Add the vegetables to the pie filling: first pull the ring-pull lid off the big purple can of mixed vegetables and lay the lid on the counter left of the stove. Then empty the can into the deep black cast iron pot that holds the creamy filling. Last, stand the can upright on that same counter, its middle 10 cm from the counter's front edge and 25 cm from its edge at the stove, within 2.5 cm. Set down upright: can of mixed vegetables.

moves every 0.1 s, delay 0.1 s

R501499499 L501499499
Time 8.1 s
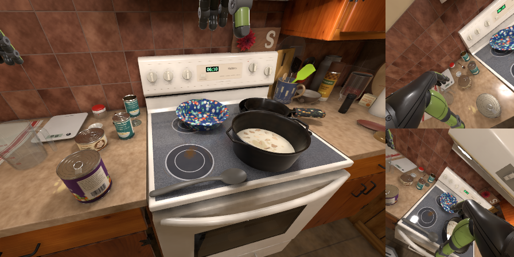C536 R510501311499600500477500597096t515488623i521606624m504606625r487607622l472604602e579496288 L410519323501600500524500403096t515512623i521394624m504394625r487393622l472396602e384523255

Rt500498499i500502499
Rt500492497i500509496m500505498r500503499
Rt499485492i500517490m500514492r500509495l499505497
Rt500481487i500522485m500516489r500515490l499511492
Rt501484487m500515488r500516488l498517485
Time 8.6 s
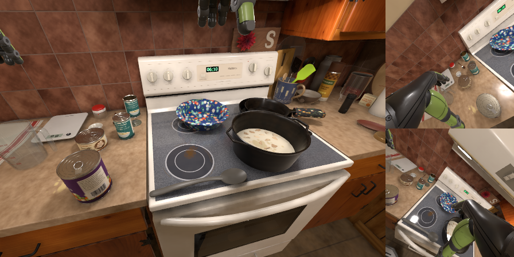C536 R510501311499600500477500597096t515472615i521621617m504618618r487616617l471610599e579496288 L410519323501600500524500403096t515512623i521394624m504394625r487393622l472396602e384523255

Rt502491491i500509491m500509492l499513488
Rt499496496i500504495m500507494r500508493
Rr500506495l499504495
Rt499500499m500503498l499503496
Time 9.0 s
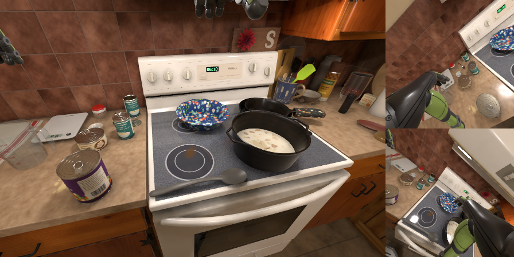C536 R510501311499600500477500597096t515464607i521629607m504629609r487629606l470622587e579496288 L410519323501600500524500403096t515512623i521394624m504394625r487393622l472396602e384523255

Lm500502500
Li498500500m500519499r500511501l500502501
Li496500500m500544485r500542494l502524507
Li495500500m502554462r502563467l506554496
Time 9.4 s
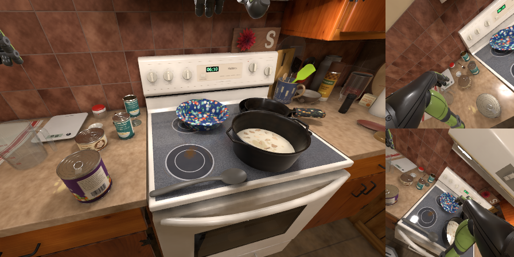C536 R510501311499600500477500597096t515464606i521630607m504630608r487631604l470623586e579496288 L410519323501600500524500403096t515512623i520394624m504407625r487402622l472398604e384523255

Lm502539457r503549448l507560468
Li498500500m502516470l505537455
Ll501510466
Lm500501494
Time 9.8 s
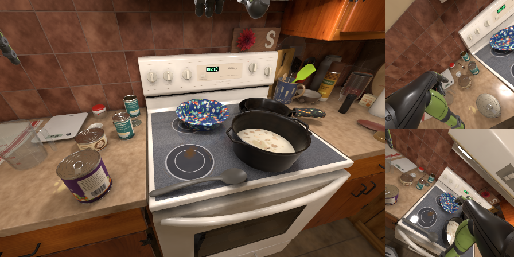C536 R510501311499600500477500597096t515464606i521630607m504631608r487631604l470623586e579496288 L410519323501600500524500403071t515512623i516395624m506456579r490460572l479463569e384523255

Lm500500496r500500498l500498495
R501502500499500502500 Lr500499496l501499497
R500506502498499506500
R500512505496498511500 Lr500500498l500500499
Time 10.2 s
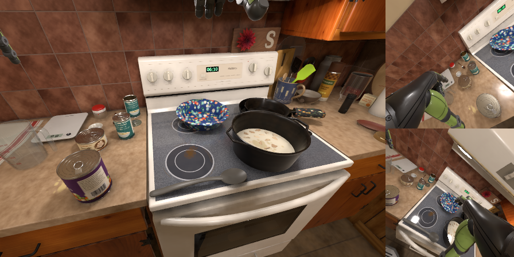C536 R510502312497600499477500597096t515464606i521630607m504631608r487631604l470623585e579496289 L410519323501600500524500403072t515512623i515394624m506456575r490460568l479461560e384523255

R499517507494498515500 Lr500500499
R499519508494498517500
R498520509494498517500
R498520508493498517500
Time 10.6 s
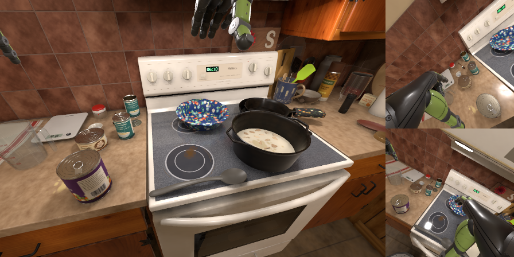C536 R508510315475596491474502596096t515464606i521630607m504631608r487631604l469624585e588505293 L410519323501600500524500403072t515512623i515394624m506456575r490460566l479461560e384523255

R498520508493497517500
R498520508493497517500
R497520508493498517500e523530502
R497520508494498517500e522530500
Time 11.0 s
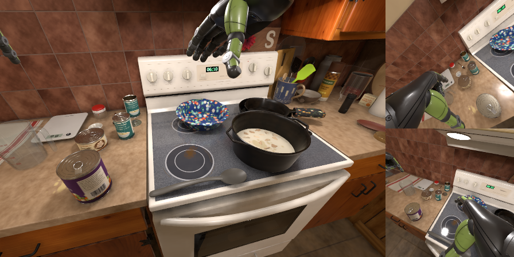C536 R505519319452585479469506595096t515464606i521630607m504631608r487631604l469624585e598518297 L410519323501600500524500403072t515512623i515394624m506456575r490460566l479461560e384523255

R497521508494498517500e521531499
R497521509493498517500
R497521509493498517500
R496522508493498518500
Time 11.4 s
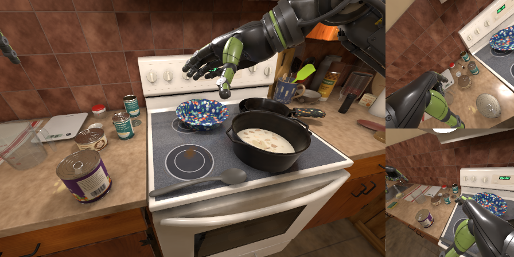C536 R502529323431565469463506593096t515464606i521630607m504631608r487631604l469624585e608535297 L410519323501600500524500403072t515512623i515394624m506456575r490460566l479461560e384523255

R496522508493498518500
R496521508494498517500
R496521508494498517500
R495522507493497517500
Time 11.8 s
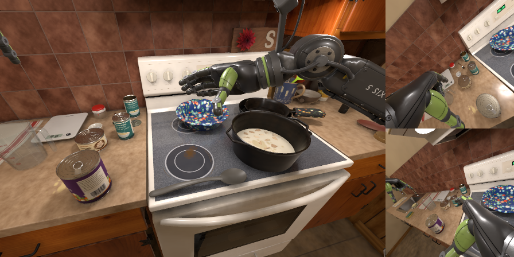C536 R500537327419545461459505591096t515464606i521630607m504631608r487631604l469624585e612544295 L410519323501600500524500403072t515512623i515394624m506456575r490460566l479461560e384523255

R495522508493497517500
R493523508494498517500
R489525507494499517500
R480528506494499516500
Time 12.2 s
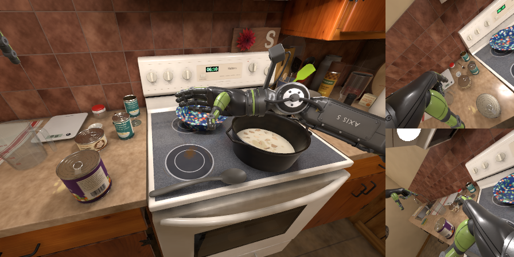C536 R497546330413519455454503589096t515464606i521630607m504631608r487631604l469624585e614556295 L410519323501600500524500403072t515512623i515394624m506456575r490460566l479461560e384523255

R470531505494499515500
R461531502495500511500e471535522
R456528499498501507500e469522523
R453524496500502502500e467507525
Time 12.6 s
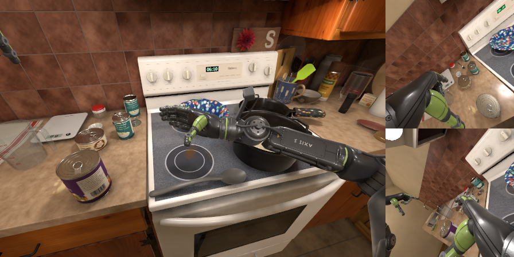C536 R476558330411497454454500589096t515464606i521630607m504631608r487631604l469624585e598572301 L406517321501600500524499403072t515512623i515394624m506456575r490460566l479461560e379521253

R453521494500503499500
R452519493501503497500
R452519494502503496500e458473528
R453518494503503496500e454477524
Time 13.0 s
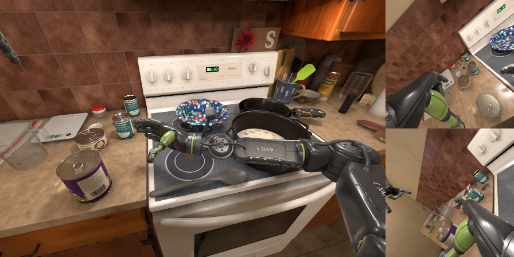C536 R461568331410499456456500590096t515464606i521630607m504631608r487631604l469624585e590570313 L410519323501600500524500403072t515512623i515394624m506456575r490460566l479461560e384523255

R453518493502503495500e451480520
R459515494502502496500e454483515
R469512495502502497500e465491509
R482506497e478495504
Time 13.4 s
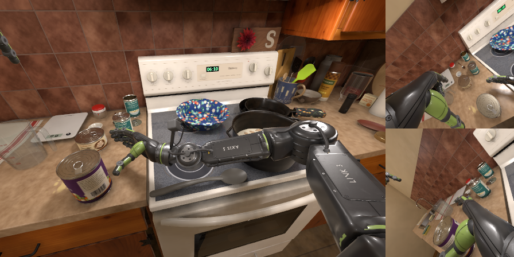C536 R437575326409506460460500592096t515464606i521630607m504631608r487631604l469624585e563560319 L406517321501600500524499403072t515512623i515394624m506456575r490460566l479461560e380521253

Re491496502
R501500499
hold
hold
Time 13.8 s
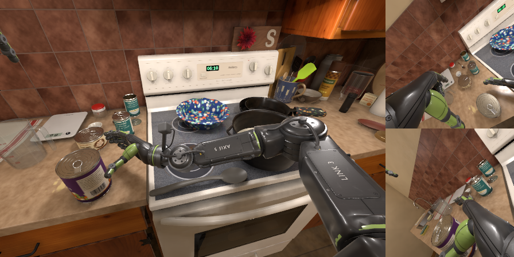C536 R435575326408507461461500592096t515464606i521630607m504631608r487631604l469624585e561558320 L406516321501600500524499403072t515512623i515394624m506456575r490460566l479461560e380521253

hold
R501499499
hold
R502498498
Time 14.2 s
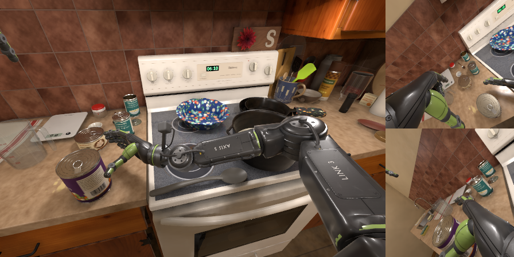C536 R435575326408507461461500592096t515464606i521630607m504631608r487631604l469624585e561558320 L406516321501600500524500403072t515512623i515394624m506456575r490460566l479461560e380521253

hold
hold
R500501499 Lt500499500i500501500
R491512497 L503503499500504500500t500488502i500511502e496500497
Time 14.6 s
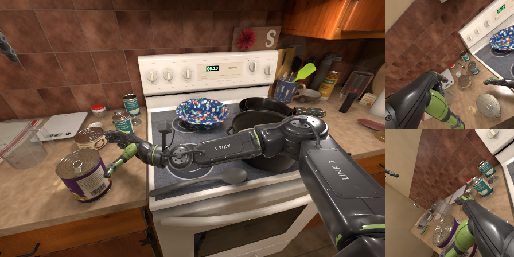C536 R435575326408507461461500592096t515464606i521630607m504631608r487631604l469624585e561558320 L406516321501600500524500403071t515512623i515395624m506456575r490460566l479461560e380521253

R482523494 L504507498500508500500t500488501i500513501e493503494
R476526492 L504513498500512500500t500487499i500515495e491507492
R476523492 L506517498500516500500t500490493i500512489e491511493
R478515491 L507517498500517500500t500488486i501513483
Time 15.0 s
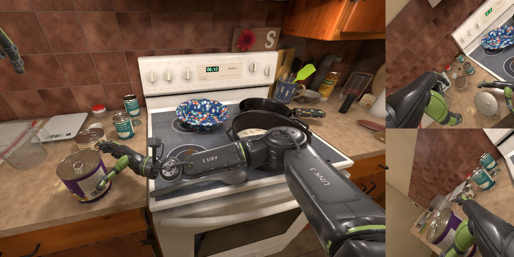C536 R429588326409507460460500591096t515464606i521630607m504631608r487631604l469624585e555570323 L411525323500600499507499400044t515495622i515415620m506456575r490460566l479461560e381526252

R481510491t500504504i500495504m500495504r500495505l502495506 L508518498499517501500t501489485i501511488
R485505492t500504505 L509518498499517501500t501488489i501509494
R490502494i500495504m500495504r500495504l502495505 L508518498500517500500t500495495i500502499
R496500497t500502503i500496504m500495504r500494504l501495505 L507518498500517500500t500498498i500503500
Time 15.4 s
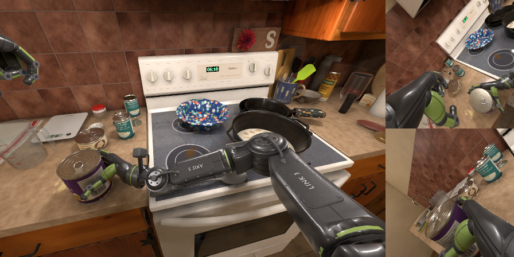C536 R422592323409507460460500592096t515468611i521625611m504626612r487626609l471619591e547572322 L414533322499600499481498402025t516481607i517427608m506456575r490460566l479461560e378532251

Rt500503502i500496503m500496504r500494504l500496504 L507518498500518500500t500499499i500502499
R501499499t500504502i500495504m500496504r500495504l500496504 L507518499499518500500t501495498i501505498m500500498r500500498l500500498
Rt500504502i500495504m500495504r500496503l500495504 L508517499499517500500t500499500i500502500m500500499r500500499l501500500
Ri500496503m500494504r500496503l501500500 L508518498500517500500t500496499i500505499m500500498r500500498l500500499
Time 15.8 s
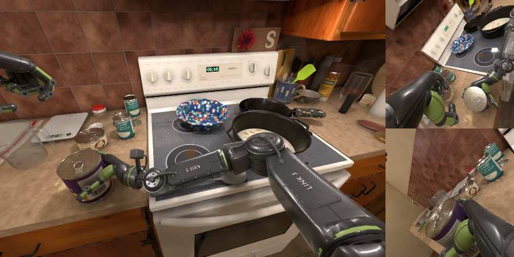C536 R421592323409507460460500592096t515472613i521619616m504620617r487619614l472613596e547572322 L417542322498600498455498411020t517478606i517430607m506456573r490460565l479461559e377538251

Rt500500501i500494504m500494504r500495503l500501499 L507518498500517500500t500499501i500498501m500500501r500500501l500500501
Rt500496497i500498501m500494503r500496503 L507518498499517500500
Ri501500500m500495503r500496503 L507518498499517500500
Ri500501499m500495503r500496503 L507518498500517500500e499508501
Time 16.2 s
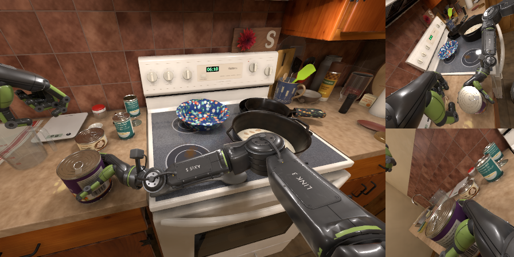C536 R421592323409507460460500592096t515469611i521616618m504612622r488614618l472614595e547572322 L420550321498600498433497426020t517477607i517429607m506456574r490460566l479461560e376544252

Rt500499499m500495503r500495503 L507519498500517501500
Rt500499499m500495502r500494503 L508524498499517501500
Rm500495501r500494502 L509530498499516500500
Rm500495501r500499500 L508531498500512500500
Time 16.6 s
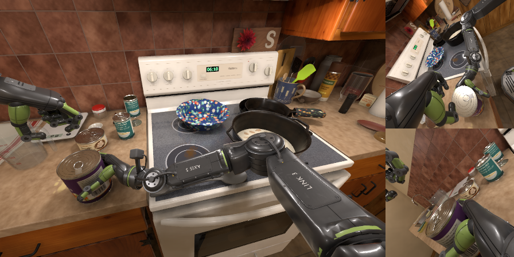C536 R421592323409507460460500592096t515468610i521617617m504606625r488608621l472614595e547572322 L422561321496600498416496445020t517477607i517429607m506456574r490460566l479461560e375549253

Rm500495500r500501500 L506530498500507500500
Rm500499500r500501500 L505529498500504500500
Rt500508505i500494502m500496501r500499500 L505528498500502500500
Rt501518510i500488504m500492501r500495501l500499501 L504521499
